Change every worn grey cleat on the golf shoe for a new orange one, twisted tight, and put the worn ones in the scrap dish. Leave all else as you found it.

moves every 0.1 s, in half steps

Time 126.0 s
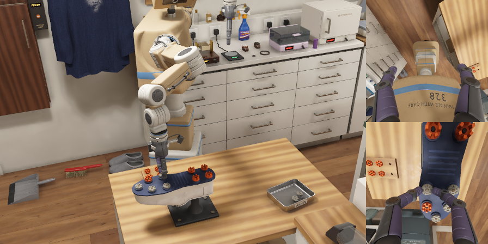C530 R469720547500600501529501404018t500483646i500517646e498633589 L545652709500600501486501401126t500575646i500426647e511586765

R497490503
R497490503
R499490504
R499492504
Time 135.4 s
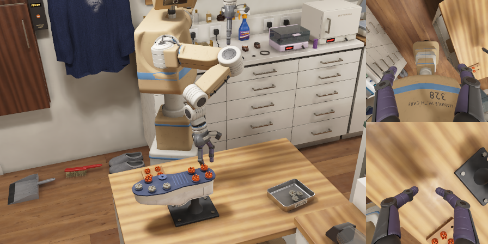C530 R509744595519598489452500412036t500474646i500526647e536647622 L545652709500600500486500401126t500575646i500426647e511587764

R420502517505500510500 Le504500495
R419504512505500510500
R419506512505500510500
R422504511505500510500e459508449
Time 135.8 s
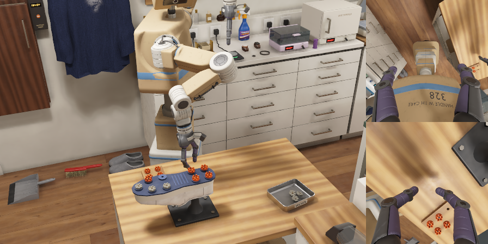C530 R492746597513599493452500412036t500474646i500526647e528649609 L545652709500600500486500401126t500575646i500426647e511586764

R422504511505500510500e450496444 Le501502496
R419504512505500510500
R419504512505500510500
R421508513505500510500
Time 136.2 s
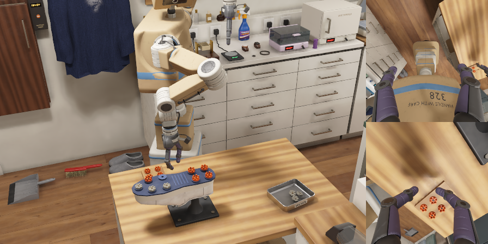C530 R475747599506600497452500412036t500474646i500526647e517650598 L545652709500600500486500401126t500575646i500426647e511586764

R426510512505500510500
R439522509504500507500
R457534506
R476540505501500502500
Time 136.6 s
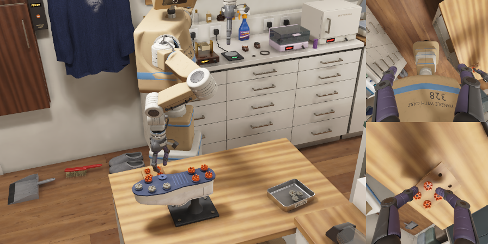C530 R462753601501600500452501412036t500474646i500526647e507657592 L545652709500600500486500401126t500575646i500426647e511586765

R493534504e501532504
R499518504
hold
hold
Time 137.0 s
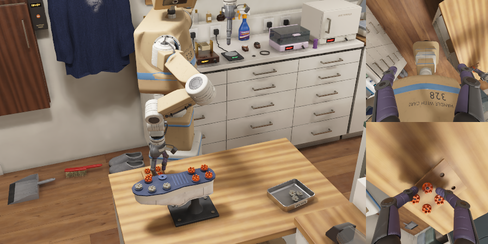C530 R461758601500600501452501412036t500474646i500526647e507661592 L545652709500600500486500401126t500575646i500426647e511587764

hold
hold
hold
hold
R498502501
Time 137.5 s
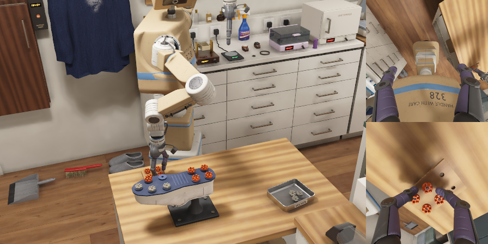C530 R461758601500600501452501412036t500474646i500526647e507661592 L545652709500600500486500401126t500575646i500426647e511587764

R498506501
R498506501
R498506501
hold
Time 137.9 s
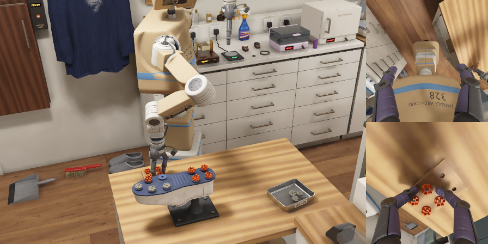C530 R461760601500600501452501412036t500474646i500526647e506662592 L545652709500600500486500401126t500575646i500426647e511587764

hold
R499498504
hold
Rt500505500i500495500
hold
Rt500505500i500495500
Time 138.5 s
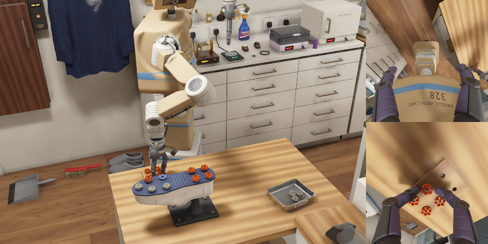C530 R461760601500600501452501412030t500477646i500523647e506662592 L545652709500600500486500401126t500575646i500426647e511587764

Rt500505500i500495500
Rt500505500i500495500
Rt500505500i500495500
Rt500501500i500498500
Rt500507497i500488495
Rt500514493i500477490
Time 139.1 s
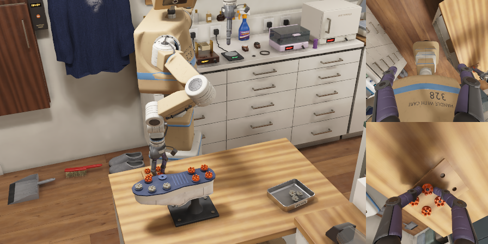C530 R461760601500600501452501412021t500482646i500519647e507662592 L545652709500600500486500401126t500575646i500426647e511587764

Rt500519491i500471486
R498496501
hold
hold
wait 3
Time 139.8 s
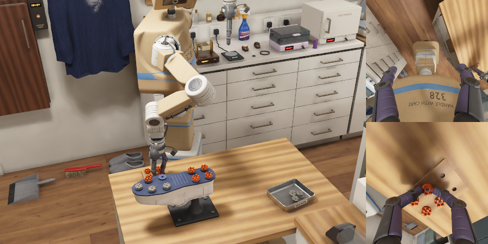C530 R461760601500600501452501412018t500483645i500518646e506662592 L545652709500600500486500401126t500575646i500426647e511587764

R498480501
R498462501
R499444502
R501428498
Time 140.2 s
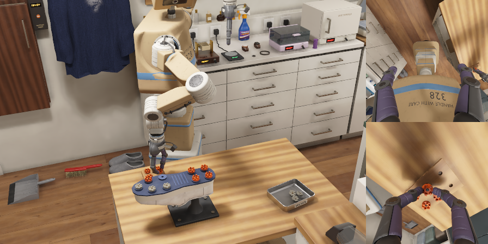C530 R461753601500600501452501412018t500483645i500518646e507658592 L545652709500600500486501401126t500575646i500426647e511587764

R501422488e508436500
R502426480500498500500e503420503
R504428472e506422508
R503430468500496500500 Le499504496
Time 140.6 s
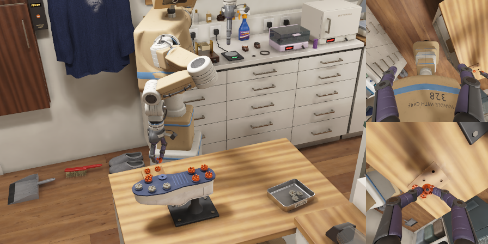C530 R462737597500600501453501412018t500483645i500518646e509642593 L545652709500600501486501401126t500575646i500426647e512585765

R506432466e511438520
R506430464500498500500
R504432457500498500500e505446518
R503442453500496500500e497450516
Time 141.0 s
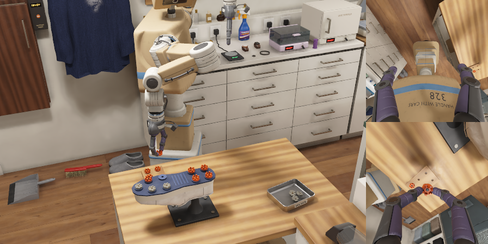C530 R463723588500600501455500411018t500483645i500518646e511630597 L545652709500600500486501401126t500575646i500426647e511586765

R508452444500496500500e490450514
R508462436500496500500
R510462430498496499500
R509466432498496499500
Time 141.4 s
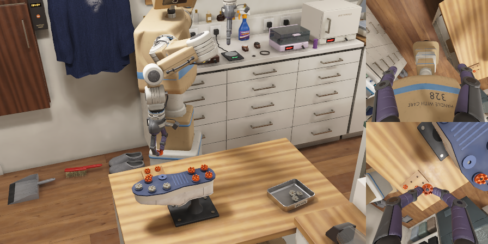C530 R465714574500600501458501409018t500483645i500518646e509622598 L545652709500600500486500401126t500575646i500426647e511586765

R509470434
R507474433498498499500
R506484429498496499500
R506498429498496499500
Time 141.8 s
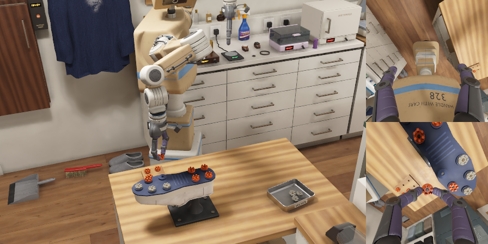C530 R467709558500600501460501409018t500483645i500518646e503621596 L545652709500600500486500401126t500575646i500426647e511586765

R503514438
R501526454498498499500
R501534475
R500534494
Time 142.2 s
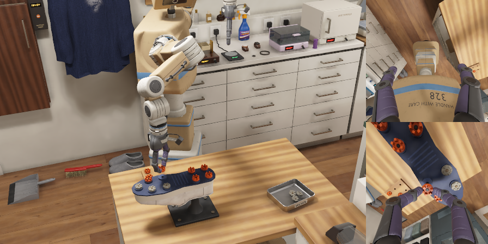C530 R468715547500600501461501408018t500483645i500518646e496625591 L545652709500600500486500401126t500575646i500426647e511586765

R498518501
R497504503
hold
hold
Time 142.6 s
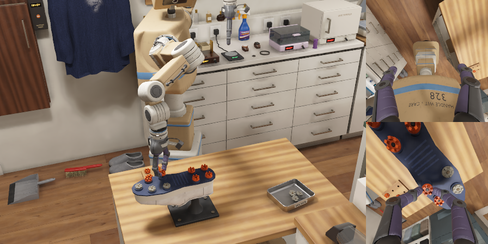C530 R468718547500600501461501408018t500483645i500518646e496627590 L545652709500600500486500401126t500575646i500426647e511586765

hold
R499496504
hold
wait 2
R499498504
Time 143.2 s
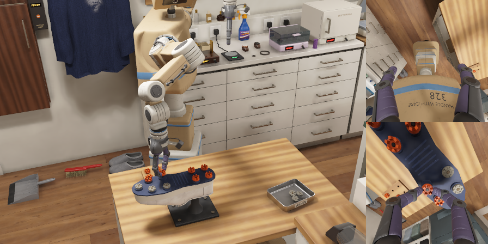C530 R468718547500600501461500408018t500483645i500518646e496627590 L545652709500600500486500401126t500575646i500426647e511586765

R501504504
R500506506
R498506506
R499504504
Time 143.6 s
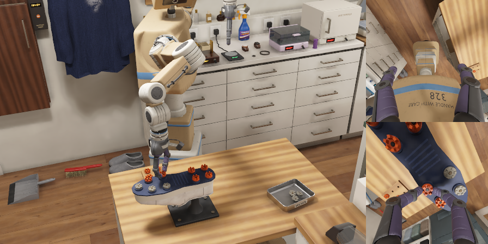C530 R469720548500600501461501408018t500483645i500518646e497628590 L545652709500600500486500401126t500575646i500426647e511586765

R499504502
R499502502
R499500504
hold
hold
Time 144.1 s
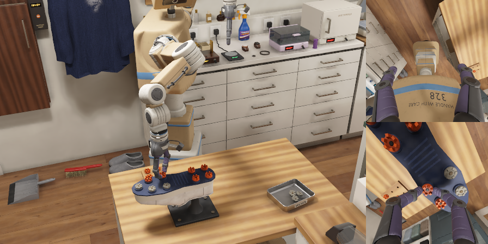C530 R469720548500600500461500408018t500483645i500518646e497628590 L545652709500600500486500401126t500575646i500426647e511586765

hold
R499498502500508500500
R499498502500522500500
R499498502500542500500
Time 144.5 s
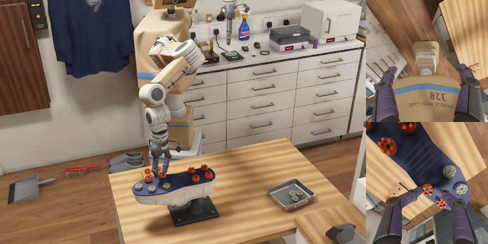C530 R469720548500600501450500413018t500483645i500518646e497628590 L545652709500600500486500401126t500575646i500426647e511586765

R499498504500558500500
R499498504500566500500
R499498502500570500500
R499498504498570499500
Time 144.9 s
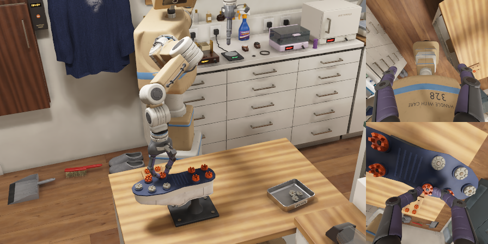C530 R469720549500600501415500447018t500483645i500518646e495625590 L545652709500600500486500401126t500575646i500426647e511586765

R499498504498568499500
R499498504500570500500
R499498504500570500500
R499498504500570500500
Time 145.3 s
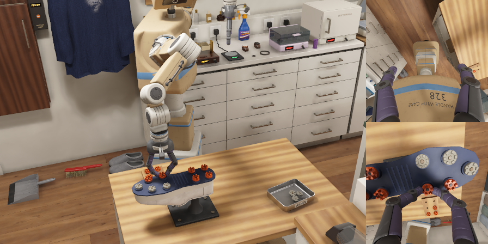C530 R470720549500600500400500498018t500483645i500518646e493622591 L545652709500600500486500401126t500575646i500426647e511586765

R499498504500568500500
R499500504500568500500
R499498504500568500500
R499498504500570500500
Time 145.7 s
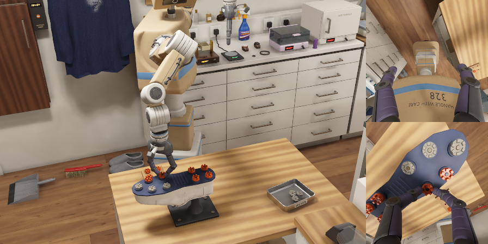C530 R471720549500600500412500547018t500483645i500518646e491620591 L545652709500600500486500401126t500575646i500426647e511586765

R499498504500570500500
R499498504500568500500
R499500504500568500500
R499498504500570500500
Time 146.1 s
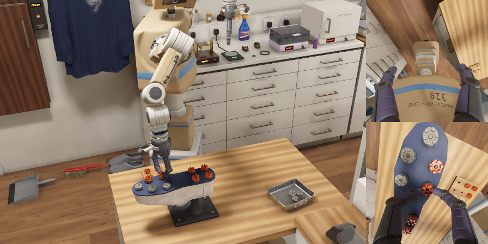C530 R471721548500600500448500585018t500483645i500518646e488617591 L545652709500600500486500401126t500575646i500426647e511586765

R499498504500570500500
R499500504500568500500
R498498506500568500500
R498498506500568500500
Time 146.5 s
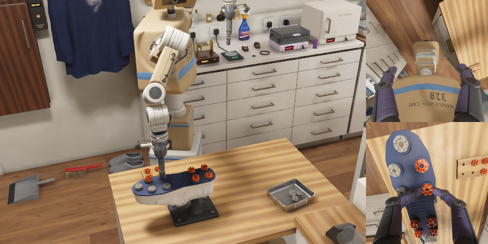C530 R472721548500600500497500600018t500483645i500517646e485615592 L545652709500600500486500401126t500575646i500426647e511586765

R499500504500568500500
R499498504500568500500
R499498504500570500500
R499500504500570500500i500474488
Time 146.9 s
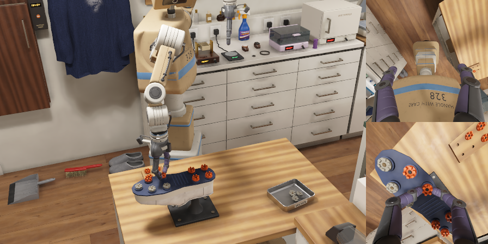C530 R472721547500600500548500588018t500483645i500517646e481613592 L545652709500600500486500401126t500575646i500426647e511586765

R499498504500570500500
R499498504500568500500
R501500504500568500500
R501500504501560498500
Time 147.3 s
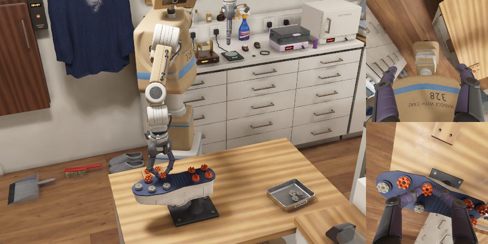C530 R471721546500600500585500553018t500483645i500517646e478612592 L545652709500600500486500401126t500575646i500426647e511586765

R499498504501544498500
R499498504500536500500
R501500504500534500500
R501498504500534500500
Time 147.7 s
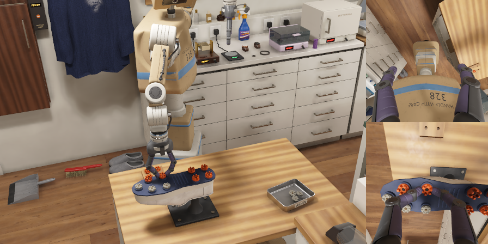C530 R471721546500600500596500527018t500483645i500517646e476612592 L545652709500600500486500401126t500575646i500426647e511586765

R499498504500534500500
R499500504500534500500
R499500504500534500500
R499498504500534500500
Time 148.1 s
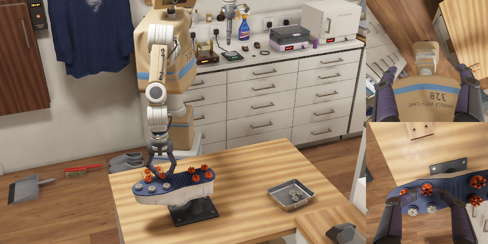C530 R470721546499600500600501500018t500483645i500517646e474611592 L545652709500600500486500401126t500575646i500426647e511586765

R499498504501532498500
R499500504501534498500
R501500504500534500500
R501498504500528500500
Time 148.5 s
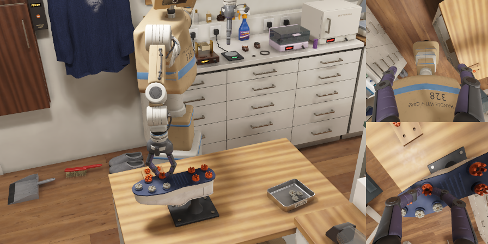C530 R470721546500600500597500476018t500483645i500517646e472611592 L545652709500600500486500401126t500575646i500426647e511586765

R499498504500518500500
R499496504500500500500
hold
hold
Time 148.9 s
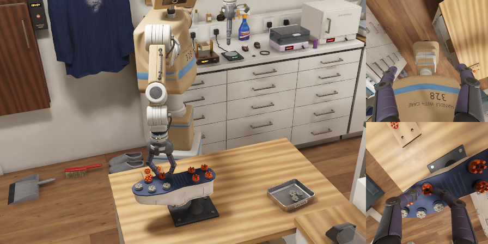C530 R470721546499600500596501473018t500483645i500517646e472611593 L545652709500600500486500401126t500575646i500426647e511586765

hold
hold
R499496504500506500500
R499496504500514500500t500524488i500467483e511506497
R499496504500518500500t500525487i500466481e518508497
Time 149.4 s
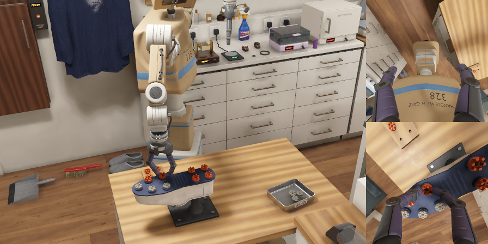C530 R470721546499600500594501466017t500483645i500517646e473611593 L545652709500600500486500401126t500575646i500426647e511586765

R499496502500520500500t500526487e514508496
R499496502498520499500e512508495
R499496504498520499500e514508496
R499496504500520500500
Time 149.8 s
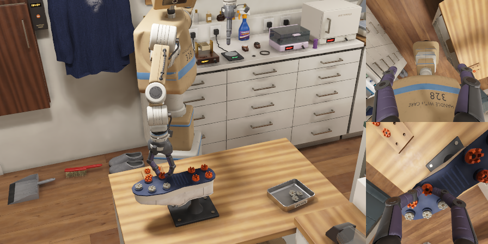C530 R470721546499600500588501453017t500483645i500517646e476612593 L545652709500600500486500401126t500575646i500426647e511586765

R499496502500518500500e510508495
hold
R499496504501504498500
hold
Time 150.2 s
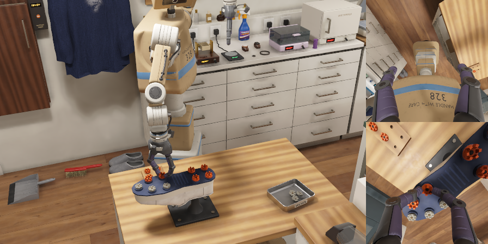C530 R469721546500600500585500448017t500483645i500517646e477612592 L545652709500600500486500401126t500575646i500426647e511586765

R499498502500502500500
hold
hold
hold
Rt500520491i500473487
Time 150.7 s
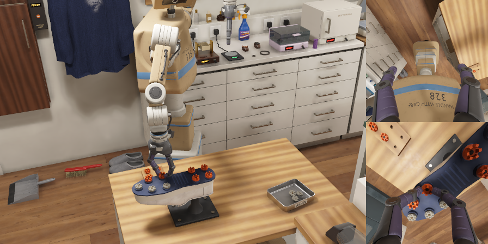C530 R469721546499600500585501447017t500483645i500517646e477612592 L545652709500600500486500401126t500575646i500426647e511586765

R499496504500500500500t500507498i500490497e509506498
Rt500499500i500501500
Rt500497500i500503500
Rt500496500i500504500
